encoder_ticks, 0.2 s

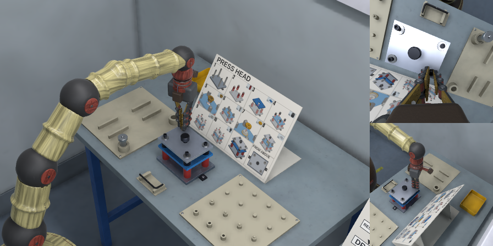R joints 6 23 16 66 0 74 163, 704 -66 125, 0 0 -100, -20 98 0, 10. Torso joints 49. Base. Camera -514 -1050 1470, 59 47 -65, 62 -79 -1
2114,2308,2235,2798,2050,2895,3899,10,49,0,0,2048

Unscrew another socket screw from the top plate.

2114,2308,2235,2797,2049,2897,3694,0,49,0,0,2048
